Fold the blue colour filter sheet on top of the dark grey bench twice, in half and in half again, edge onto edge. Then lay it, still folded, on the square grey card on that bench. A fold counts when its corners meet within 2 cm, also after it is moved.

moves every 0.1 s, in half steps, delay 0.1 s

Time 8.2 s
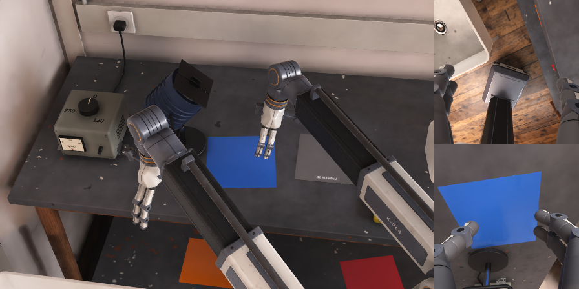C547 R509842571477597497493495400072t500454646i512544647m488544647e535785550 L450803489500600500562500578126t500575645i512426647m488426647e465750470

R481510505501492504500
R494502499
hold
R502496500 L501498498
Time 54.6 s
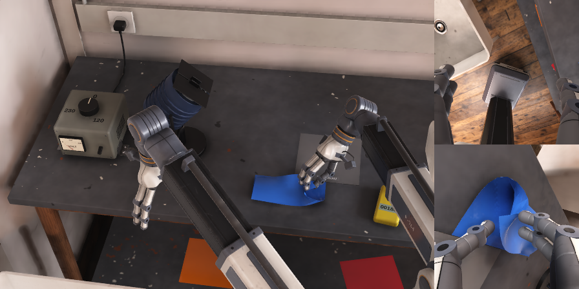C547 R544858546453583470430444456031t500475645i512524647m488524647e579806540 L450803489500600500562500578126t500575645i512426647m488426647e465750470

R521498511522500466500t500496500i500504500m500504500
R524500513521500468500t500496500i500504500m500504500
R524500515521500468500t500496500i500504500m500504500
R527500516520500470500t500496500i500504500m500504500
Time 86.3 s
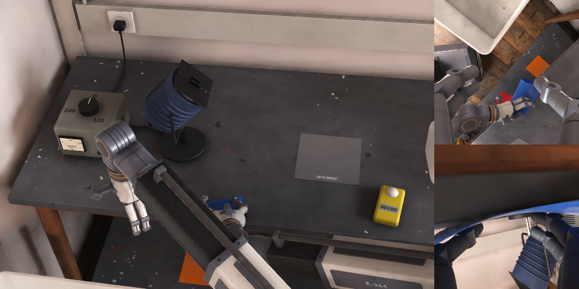C547 R480862535481540590402487485061t500461645i512539646m488539646e514830470 L433807483500600500456500590070t500545645i512457647m488457647e451753466

R500498500495506514500
R499494502495510522500t500494500i500504500m500504500
R497492505494512524500t500493500
R497494505495514522500t500492500i500504500m500504500
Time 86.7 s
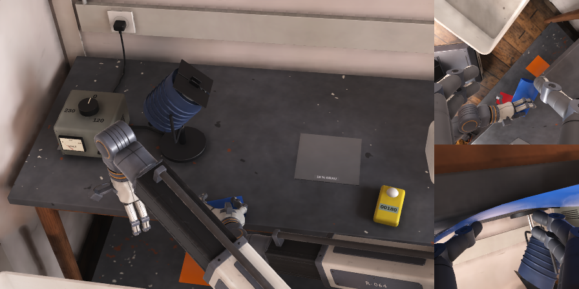C547 R480861536481540590403476490067t500458646i512542646m488542646e513829470 L433807483500600500456500590070t500545645i512457647m488457647e451753466

R495496505496516516500t500491500i500504500m500504500
R493498504498516509500t500490500i500504500m500504500
R493502504498514500500t500488499i500505500m500505500
R494504501499512496500t500488499i500505500m500505500
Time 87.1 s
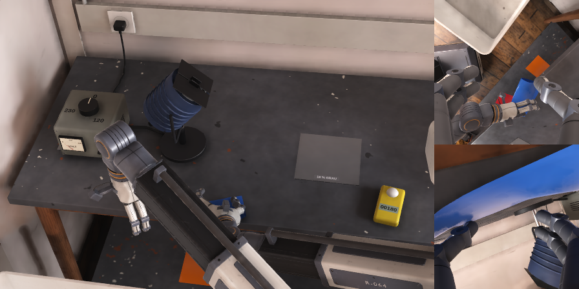C547 R478860537488540591404471500077t500453646i512546647m488546646e508828471 L433807483500600500456500590070t500545645i512457647m488457647e451753466

R494506501500508492500t500487499i500505500m500505500
R494506499500504490500t500486499i500504500m500504500
R496506499500502490500t500487499i500503500m500503500
R500506498501500494500
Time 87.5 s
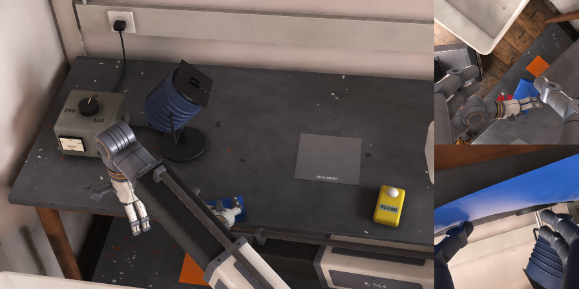C547 R477860537494540591402479503089t500445645i512551647m488551646e503829471 L433807483500600500456500590070t500545645i512457647m488457647e451753466

R501506498500500498500
hold
Rt500494499
Rt500495499
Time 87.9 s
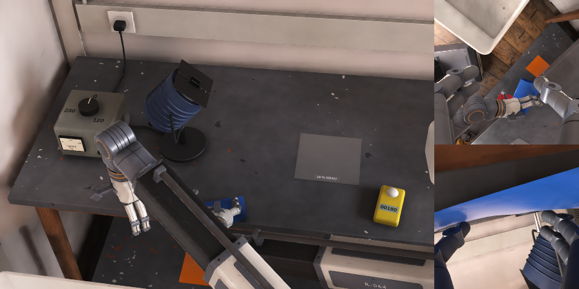C547 R476861537495540591402481502092t500443645i512552647m488552646e502829471 L433807483500600500456500590070t500545645i512457647m488457647e451753466

R504504499498500500500t500496499
R503506497499494494500
R503508495500490490500t500497499
R503508495501490487500t500498500
R503508495500492490500t500499500
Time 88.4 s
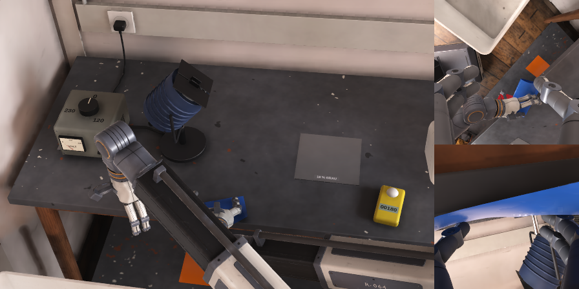C547 R476862536493540591401487498092t500443645i512552647m488552646e503830471 L433807483500600500456500590070t500545645i512457647m488457647e451753466

hold
Rt500498500i500503500m500503500
R506502499500500500500
Rt500496500i500506500m500504500
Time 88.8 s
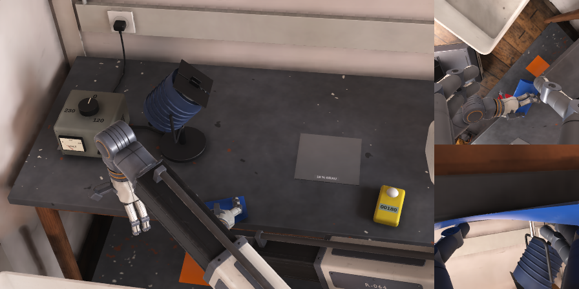C547 R476862536492541591401491495093t500442645i512553647m488553647e504830470 L433807483500600500456500590070t500545645i512457647m488457647e451753466

R508502500i500506500m500503500
R508502500t500495500i500507500m500504500
R508502500t500495500i500507499
R508502500500500498500t500494500i500507499m500504500
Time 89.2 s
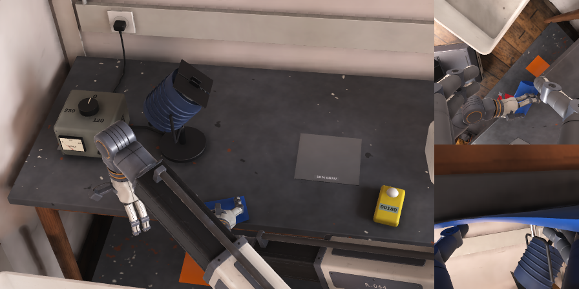C547 R477862536492540591401491495101t500440645i512559647m488557647e505830470 L433807483500600500456500590070t500545645i512457647m488457647e451753466

R508502500t500494500m500504500
R508502500i500501500
hold
Rt500497499
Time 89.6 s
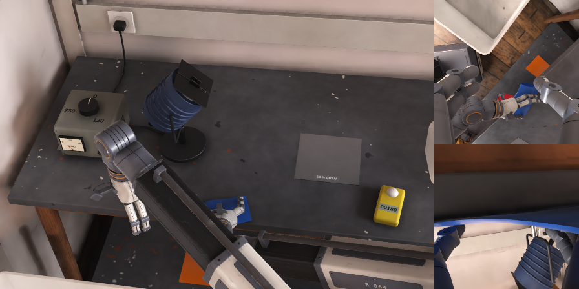C547 R478862536492540591400493495109t500436646i512563646m488561647e506830470 L433807483500600500456500590070t500545645i512457647m488457647e451753466

hold
Ri500499501
hold
R503496497t500499500
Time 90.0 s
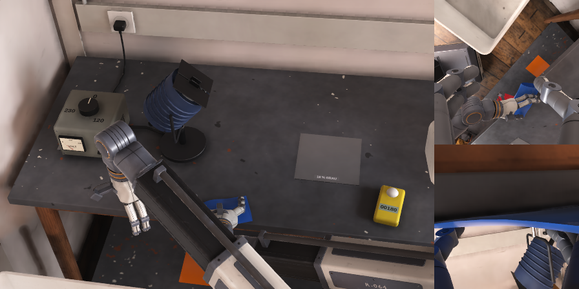C547 R478862536492540591400492494110t500435645i512563647m488561647e506830470 L433807483500600500456500590070t500545645i512457647m488457647e451753466

R503486497i500499500
R502470493t500501500m500499500
R502458485500498498500t500508502i500496501m500495501 L501496498
R504452476501496496500t500505500i500497500m500497500
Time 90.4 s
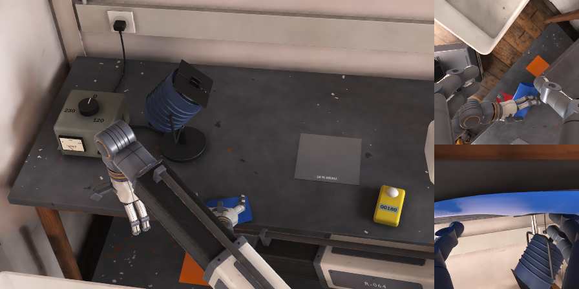C547 R479858535492541591400493494107t500437646i512561647m488560647e506826469 L433807483500600500456500590070t500545645i512457647m488457647e451753466

R504452468501494496500t500508501i500494501m500495501
R505460460502492493500t500518501i500486501m500486501
R506470451501490489500t500501499i500497499m500497499
R507482447502488485500t500498499i500499499m500499499
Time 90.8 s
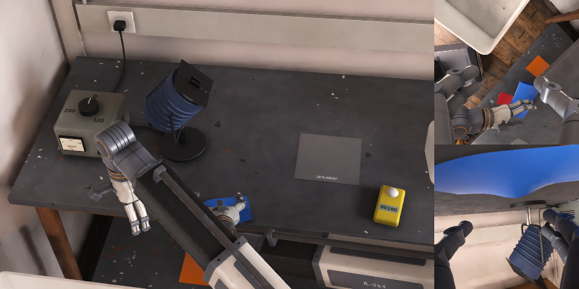C547 R479850527489541591401498489083t500450647i512551648m488550648e510819462 L433807483500600500456500590070t500545645i512457647m488457647e451753466

R505488443504486483500t500496499i500500499m500501499
R503494444507482478500t500501500
R503500444508480473500t500505500i500496500m500496500
R503510446508478467500t500505500m500497500
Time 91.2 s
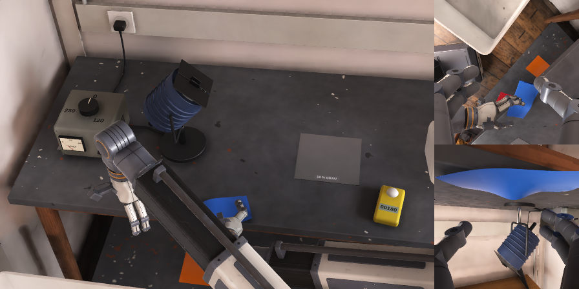C547 R480849515484539591404514477087t500447646i512551647m488551647e513819453 L433807483500600500456500590070t500545645i512457647m488457647e451753466

R500516451509474463500t500514500i500491500m500490500
R499522463512472456500t500503500i500496500m500496500
R500526475513474453500i500496500m500495500
R501530485513474452500t500498500i500497500
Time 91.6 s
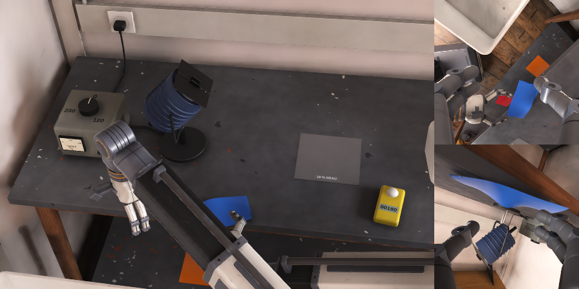C547 R479854507479537590418544463074t500453646i512545647m488545647e516823446 L433807483500600500456500590070t500545645i512457647m488457647e451753466

R502530491513474452500t500501500i500495500m500495500
R501530498511476452500t500503500
R502528500510478456500t500504500
R500522502508484467500m500499500
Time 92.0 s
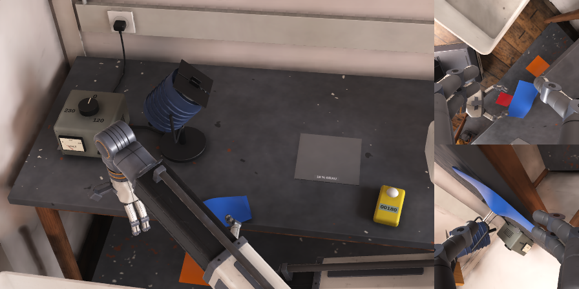C547 R479860506476538590445571456068t500455646i512541647m488540647e517829446 L433807483500600500456500590070t500545645i512457647m488457647e451753466

R502512501505490480500t500503500i500497500m500497500
R502504500504496491500t500508499i500492499m500493499
R502500500501498498500t500502500i500500499m500501500
Ri500502500m500502500
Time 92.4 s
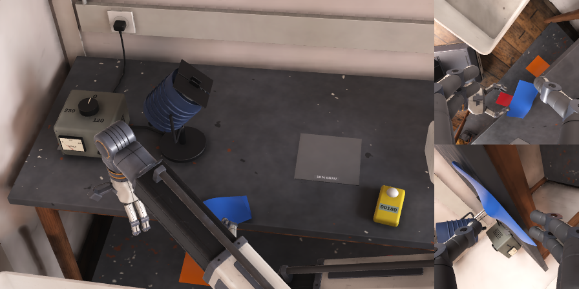C547 R479862507475537590455577456058t500461646i512536646m488536646e518830446 L433807483500600500456500590070t500545645i512457647m488457647e451753466

Rt500498500
R501496498499502502500t500496499i500505500m500504500
R501490498495506514500t500497500
R501482498492512527500t500496500i500504500m500505500
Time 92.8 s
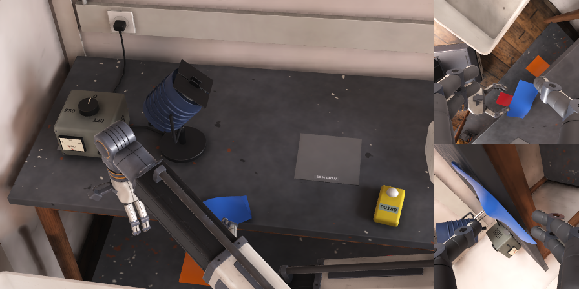C547 R479862506476538589451575455067t500457645i512542646m488541647e517830446 L433807483500600500456500590070t500545645i512457647m488457647e451753466

R502474500487518540500t500496500i500504500m500504500
R502470501482522552500t500496500i500504500m500505500
R504468507481526558500t500496500i500505500m500504500
R504470516481526558500t500496500i500504500m500504500
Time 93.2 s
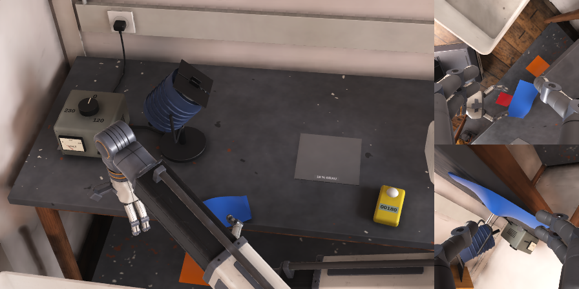C547 R479857507476539589423548458076t500453646i512546646m488546647e518825447 L433807483500600500456500590070t500545645i512457647m488457647e451753466

R502472526481526558500t500495500i500505500m500505500
R503476538483524556500
R502484549487520547500t500495500i500505500m500505500
R502490557490516535500
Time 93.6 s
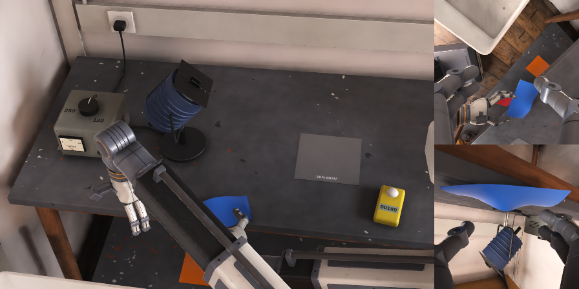C547 R480852515475541588406510469086t500448646i512551646m488551647e518821453 L433807483500600500456500590070t500545645i512457647m488457647e451753466

R500496560492512527500t500495500i500505500m500505500
R500500560495510522500t500497500i500503500m500503500
R498506558496508516500t500495500i500505500m500505500
R496514552499504511500t500497500i500503500m500503500
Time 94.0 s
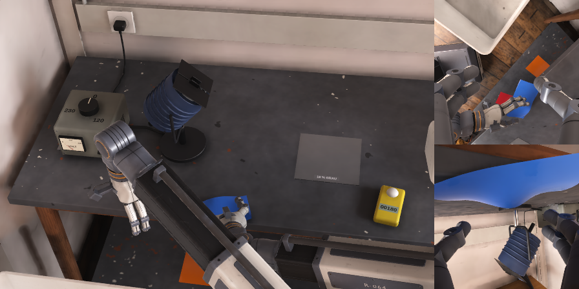C547 R479853527475541588403493476096t500443646i512556647m488556647e517821464 L433807483500600500456500590070t500545645i512457647m488457647e451753466

R495526538t500495500i500505500m500505500
R497536523500500502500t500497500
R500536510
R501530504
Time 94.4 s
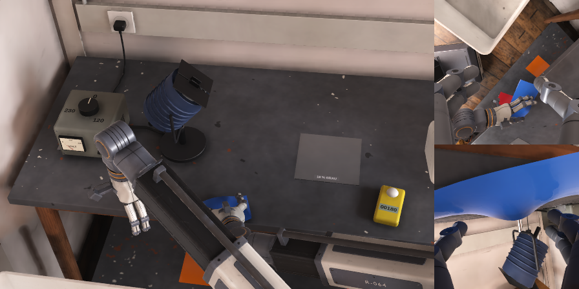C547 R478859533475540588403491477104t500439646i512560647m488560647e516827469 L433807483500600500456500590070t500545645i512457647m488457647e451753466

R502520500
R502510500
hold
Rt500497500i500502500m500502500
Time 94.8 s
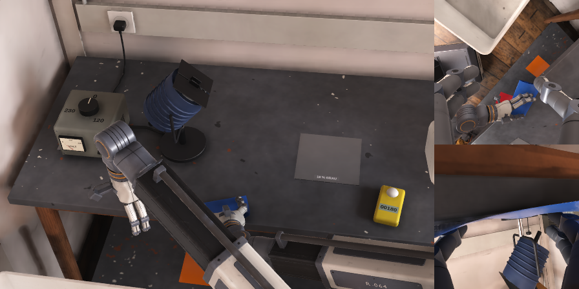C547 R478862533475540588403492476104t500439646i512560647m488560647e516830469 L433807482500600500456500590070t500545645i512457647m488457647e451753466

R504502499t500496500
R506502501498500500500t500494499i500504500m500504500
Rt500493499
R507502502t500492499i500504500m500504500
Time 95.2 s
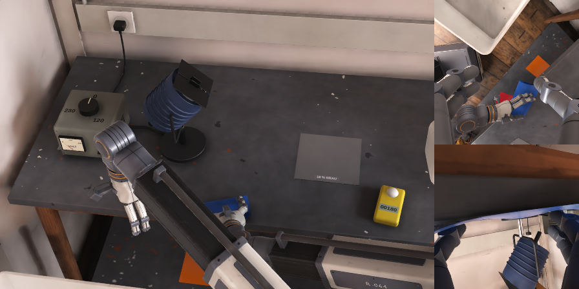C547 R479862534475540588403492476111t500436646i512564647m488564647e516829469 L433807482500600500456500590070t500545645i512457647m488457647e451753466

R509502502t500492499i500505500m500503500
R509502502t500492499i500505500m500503500
R508502500500500500500t500493498m500503500
R508502500t500493498i500503500m500504500
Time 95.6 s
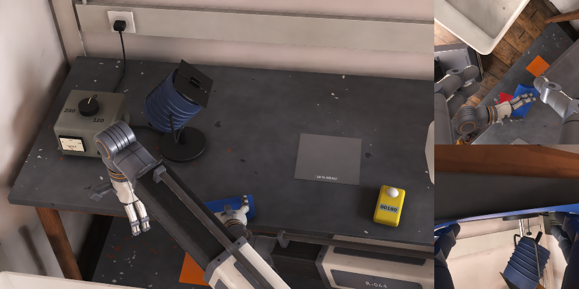C547 R480862534475540588403493476124t500428645i512570647m488568647e517829469 L433807482500600500456500590070t500545645i512457647m488457647e451753466

hold
R506500501t500497500
Rt500499500i500501500
Rt500501501
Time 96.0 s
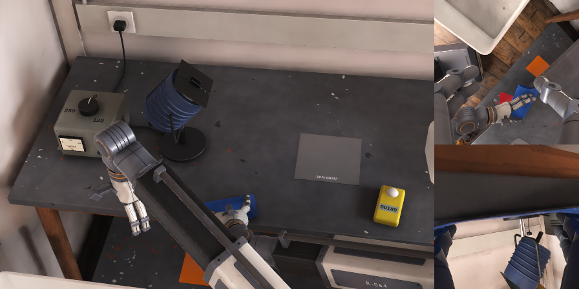C547 R481862534475540588403493476126t500425644i512571647m488571647e518829469 L433807483500600500456500590070t500545645i512457647m488457647e451753466

Ri500501500
Rt500502501
R502500501499500502500t500502501
R505496503496504509500t500509503i500494502m500495502
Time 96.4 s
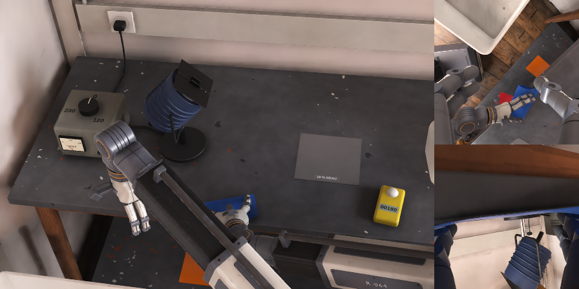C547 R481862534475540588403493476126t500426645i512572647m488571647e518829469 L433807482500600500456500590070t500545645i512457647m488457647e451753466

R507492504494508518500t500518505i500487504m500488504
R510490506493510522500t500530505i500478504m500478504 L502498500
R510490506494510524500t500500498i500501498m500501498
R508490506493510522500t500493496i500506496m500506496
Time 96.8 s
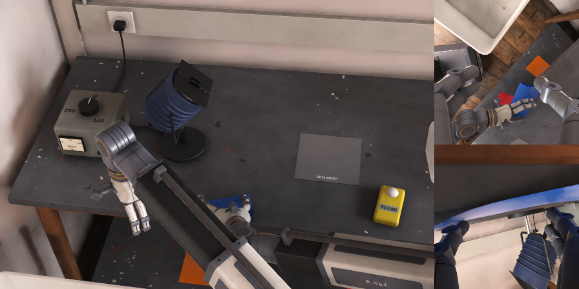C547 R483860535476541588403480483094t500445649i512557650m488556650e519828470 L433807483500600500456500590070t500545645i512457647m488457647e451753466

R508492506495508520500t500490497i500507497m500508497
R510496506496506516500t500509501i500490501m500490501
R511498503t500518501i500482502m500482502
R509502502499502504500t500529498i500474501m500474501
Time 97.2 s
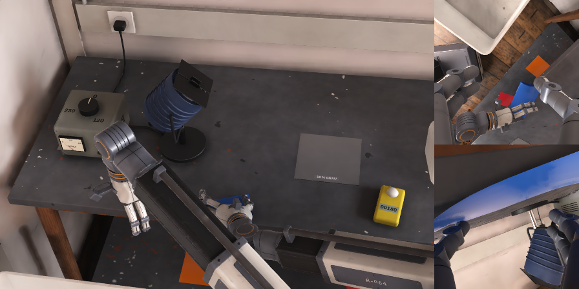C547 R484859536476541588405471487089t500448648i512555649m488555649e520827471 L433807482500600500456500590070t500545645i512457647m488457647e451753466

R506502501t500520498i500483500m500483500
R508500498501498496500t500515497i500486498m500486498
R507502496503494489500t500479499i500514498m500514498
R505506495504492484500
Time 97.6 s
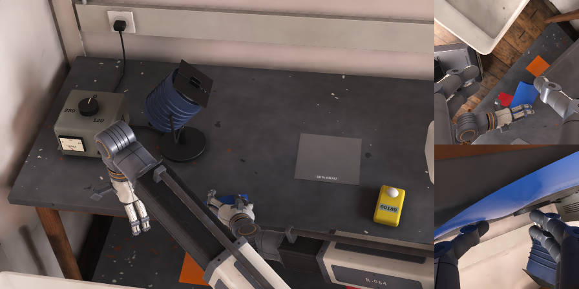C547 R485860536476541588404474486057t500465646i512539648m488539648e521827471 L433807483500600500456500590070t500545645i512457647m488457647e451753466

R505508495504492483500t500497499i500498499m500498499
R505508495504492483500t500500499i500497499m500497499
R505508497504492484500t500493499i500505499m500504499
R503506495503494489500t500488499
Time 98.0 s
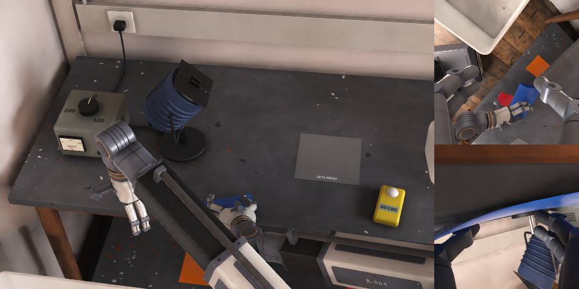C547 R486862536476540588403487479074t500454646i512546647m488546647e522829470 L433807483500600500456500590070t500545645i512457647m488457647e451753466

R503504497502496491500t500487499
Rt500490499i500503500
R502502500t500491499i500503500m500503500
R504502499t500493499i500503500m500503500
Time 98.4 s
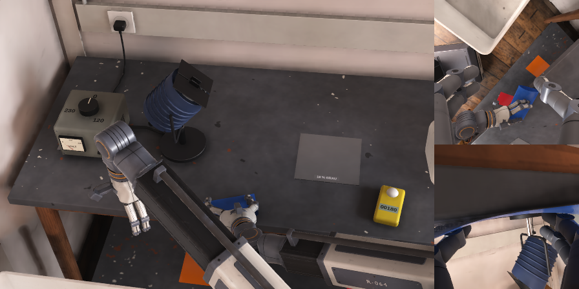C547 R486862535475540588403491477092t500444645i512553647m488553646e522829470 L433807482500600500456500590070t500545645i512457647m488457647e451753466

R504502501t500493499i500505500m500503500
R507502502500500500500t500493499i500506500m500503500
R507502502t500492499i500507500m500504500
R509502502t500492499i500508500m500504500
